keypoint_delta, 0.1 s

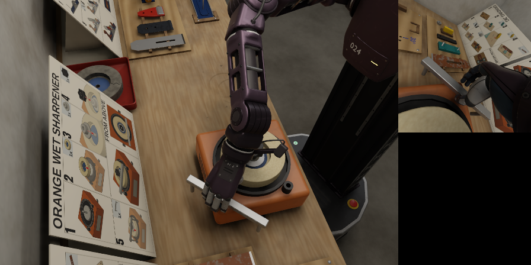R 75 721 318, 0 100 0, -49 0 -87, 28, tips 13 19 104, 18 60 105, 3 60 105, -10 61 102, -23 63 92. Base. Camera 1676, 2 82 57, 100 -2 0

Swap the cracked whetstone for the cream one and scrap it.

R501506501497501493501500502t500500500i500500500m500499500r500500500l500500500
